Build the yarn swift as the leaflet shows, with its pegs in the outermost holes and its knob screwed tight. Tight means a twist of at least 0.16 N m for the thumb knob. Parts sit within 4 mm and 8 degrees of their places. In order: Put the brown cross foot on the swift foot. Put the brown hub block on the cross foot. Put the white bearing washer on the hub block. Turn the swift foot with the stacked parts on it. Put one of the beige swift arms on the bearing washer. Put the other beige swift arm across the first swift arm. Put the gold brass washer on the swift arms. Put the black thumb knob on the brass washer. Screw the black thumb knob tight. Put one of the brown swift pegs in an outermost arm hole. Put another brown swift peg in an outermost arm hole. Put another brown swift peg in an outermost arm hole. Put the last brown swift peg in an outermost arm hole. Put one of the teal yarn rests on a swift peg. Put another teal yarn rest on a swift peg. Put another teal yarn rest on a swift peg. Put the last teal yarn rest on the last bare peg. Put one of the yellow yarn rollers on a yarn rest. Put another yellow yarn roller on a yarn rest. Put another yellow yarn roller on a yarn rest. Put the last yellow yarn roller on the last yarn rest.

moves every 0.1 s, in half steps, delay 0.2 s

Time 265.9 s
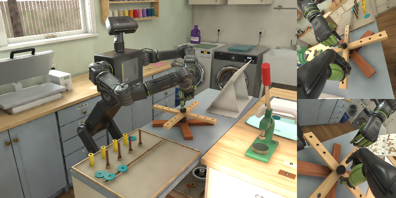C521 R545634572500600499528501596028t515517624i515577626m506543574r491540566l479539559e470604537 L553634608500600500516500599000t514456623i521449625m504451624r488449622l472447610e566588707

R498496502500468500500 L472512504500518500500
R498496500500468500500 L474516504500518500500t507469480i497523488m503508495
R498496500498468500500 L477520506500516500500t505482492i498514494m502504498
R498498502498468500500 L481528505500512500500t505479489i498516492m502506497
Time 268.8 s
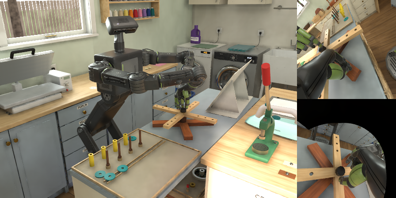C521 R545634573500600500457500590030t515516625i515579626m506543575r491540566l479539559e486594551 L543653610500600501542499591000t516446619i523451625m507451624r488449622l472447610e566598705

Ri506514497m499548524
Rm503535505
Rm502517500
hold
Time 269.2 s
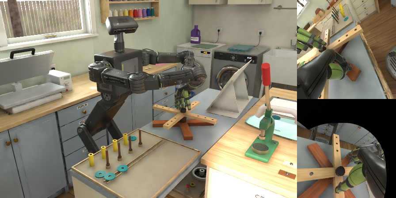C521 R545634573500600500457500590095t515489623i522605624m504594626r491540566l479539559e486594551 L543653610500600501542499591000t516446619i523451625m507451624r488449622l472447610e566598705

Rm501503500
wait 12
L498500500
L498510500
L498518500
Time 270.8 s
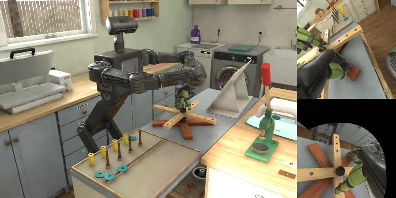C521 R545634573500600500457500590096t515488623i523606624m506606625r491540566l479539559e486594551 L543653610500600501542499591000t516446619i523451625m507451624r488449622l472447610e566598705

L496520499
L498518500
R498498498 L498518502
hold
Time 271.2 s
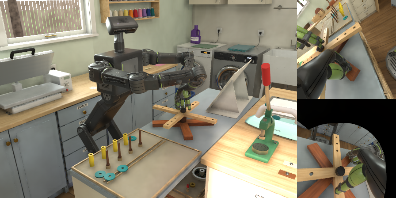C521 R545634573500600500457500590096t515488623i523606624m506606625r491540566l479539559e486594551 L543656610500600500541500591000t516446619i523451625m507451624r488449622l472447610e566600704

L498514502
L498512502
hold
L498510502
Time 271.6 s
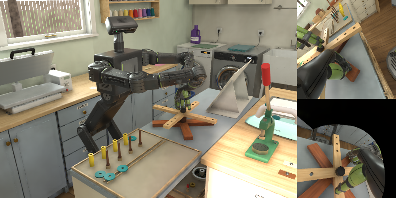C521 R545634573500600500457500590096t515488623i523606624m506606625r491540566l479539559e486594551 L543656609500600500541500591000t516446620i523452625m507451624r488449622l472447610e566600704

hold
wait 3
Rt500513502i500485502m500491500
R498500500t500516502i500483502m500488500
R498500500500498500500t500514501i500486501m500488500
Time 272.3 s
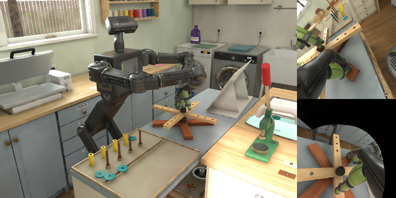C521 R545634573500600500457500590096t515489623i523606624m506606625r491540566l479539559e486594551 L543656609500600500542500591000t516446620i523452625m507451624r488449622l472447610e566600704

R498502500500494500500t500508500i500490500m500488500
R498504498500492500500t500508499i500490500m500488500
R498506498500492500500t500509500i500490500m500488500
R496506499500492500500t500509500i500496500m500489500
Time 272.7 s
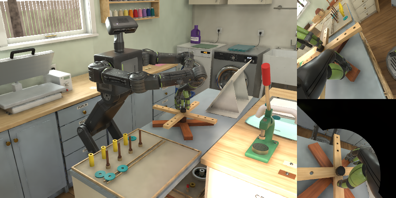C521 R545634573500600500454500589067t515506625i523586626m506589625r491540566l479539559e487594552 L543656609500600500542500591000t516446620i523452625m507451624r488449622l472447610e566600704

R496508499500490500500t500503500i500496500m500495500
R498508498500488500500t500502500m500497500
R500508500500488500500t500499500i500499500e510494511
R498508498500490500500t500504499i500498499m500496499r500500499
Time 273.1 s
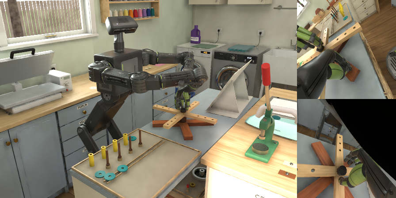C521 R545636573500600500448500586049t515514625i523578626m506578626r491540566l479539559e488595553 L543656609500600500542500591000t516446620i523452625m507451624r488449622l472447610e566600704

R498506498500490498500t500501500m500499500
R496508499500490500500t500507499i500496499m500497499l500500499e505494509 Le500506498
R496506499500490500500t500501500i501501500m500501500l501500500
R498504498500490500500r500500501
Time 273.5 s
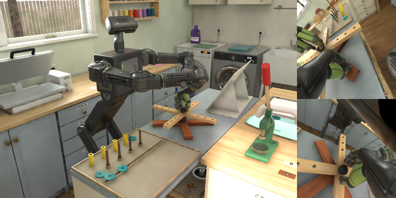C521 R545638573500600500441500581044t515516624i523575625m506576625r491540566l479539559e489595555 L543656609500600500542500591000t516446620i523452625m507451624r488449622l472447610e566600704

R498506498500492500500t500498500l500500501
hold
R498502498500498500500
hold
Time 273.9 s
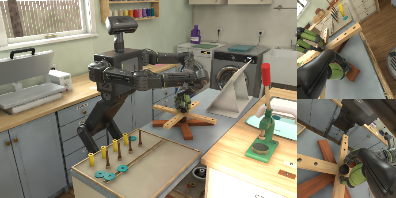C521 R545640572500600500436500577044t515517624i524576625m506576625r491540566l479539560e491594557 L543656610500600500542500591000t516446620i523452625m507451624r488449622l472447610e566600704

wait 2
Rt500505500i500496500m500496500
hold
Rt500505500i500496500m500496500
Rt500504500i500496500m500496500
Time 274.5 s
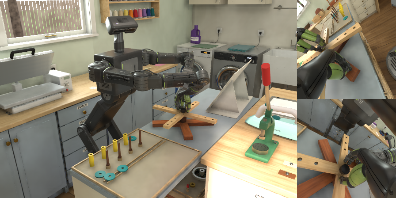C521 R545640572500600500436500577042t515518624i524576625m506576625r491540566l479539560e491594557 L543656610500600500542500591000t516446620i523452625m507451624r488449622l472447610e566600704

Rt500504500i500496500m500496500
Ri500496500m500496500
Rt500504500i500496500m500501500
Rt500501500i500496500m500501500
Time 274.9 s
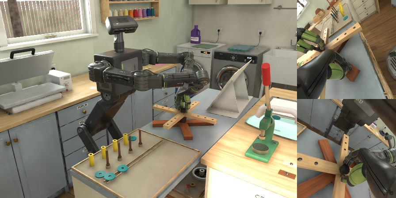C521 R545640572500600500436500577032t515523624i524571625m506571625r491540566l479539560e491594557 L543656610500600500542500591000t516446620i523452625m507451624r488449622l472447610e566600704

R498500498500502500500t500502500i499500500m500498500
R496500501500508500500t500507498i499498499m500495499r499500498l500500498
R496500501500516500500t500509498i499497499m500495499r500500497
R498498498500524500500r500500497l501500497
R498498500500532498500t502509498i500496499m500495498r500500497
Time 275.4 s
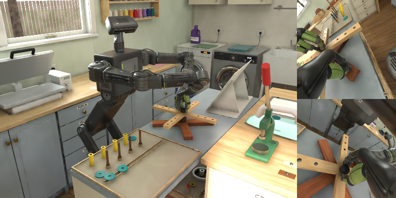C521 R545640572500600500438500578028t515525624i524568625m506569625r490540566l479539560e490594557 L543656610500600500541500591000t516446619i523452625m507451624r488449622l472447610e566600704

R498498500500542498500t503510498i499495499m500493498r500500497l501501497
R498498498500546500500t504512497r500500497
R498498500500500500500r500500497l500500498
R498498500t506512497i499495499r500500497l500500498
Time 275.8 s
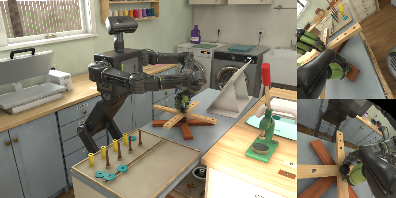C521 R545640572500600499458501591027t513526624i524567625m506569625r490540562l479540556e485596550 L543656609500600500542500591000t516446620i523452625m507451624r488449622l472447610e566600704

Rt501509498m500493498r500501497l500500498 L500506502500500500500t505478484
Rl500501498 L501504504m499504498
Rl500501498
Ri499496499
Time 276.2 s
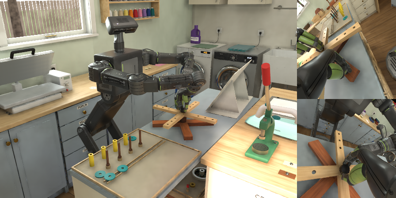C521 R545640572500600499458501591022t516529623i524566625m506568625r490540558l479540553e485596550 L543656609500600500542500591000t515442617i521458622m506456621r488449622l472447610e566600704

Rt500505499i500498500m500497499 Li498514492
Rt500499500i500501500m500501500l500499501 L498506502
Rt500498500i500502500m500503500 L500508502
Rt500496500i500505500m500505500 L500510502
Rt500493500i500506500m500505500r500500502l500500502
Rr500500504l500499503
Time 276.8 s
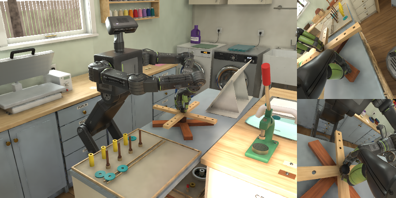C521 R545640572500600499458501591026t515527624i524567625m506570625r490541557l479540552e485596550 L543656609500600500542500591000t515442617i520458622m506457621r488449622l472447610e566601704

Ri500503500m500502500r500499503l500499503
Rt500498501r500499506l500499505
hold
R500502502i500501501r500500504 Lt506479485
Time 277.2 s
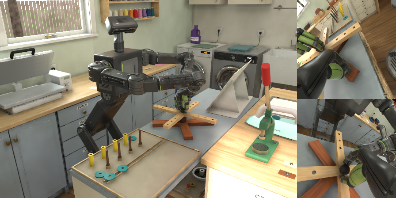C521 R545640572500600499458501591037t515521624i524573625m506574625r490540561l479539556e485596550 L543656609500600500542500591000t515442617i520459622m506457621r488449622l472447610e566601704

hold
R498502502
hold
hold
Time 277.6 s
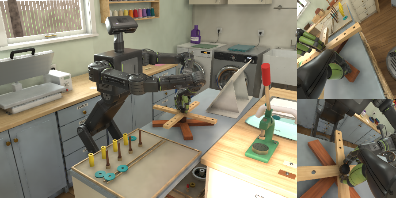C521 R545641572500600499458501591039t515520625i524574626m506574625r490540565l479539559e486597551 L543656609500600500542500591000t515442617i520459622m506457621r488449622l472447610e566601704

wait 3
R500498500
hold
hold
Rt500502500i500497500m500499500
Rt500506500i500494500m500495500
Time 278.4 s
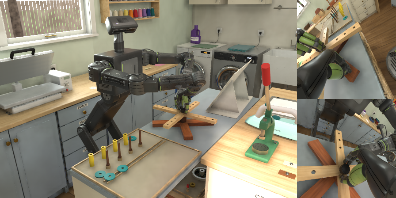C521 R545641573500600499458501591039t515520625i524574626m506574625r490540566l479539559e486597551 L543656609500600500542500591000t515442617i520459622m506457621r488449622l472447610e566601704

Rt500506500i500493500
Rt500506500i500493500m500495500
Rt500501500i500498500m500495500
Ri500499499m500495500
Rt501510498i499493498m500497499
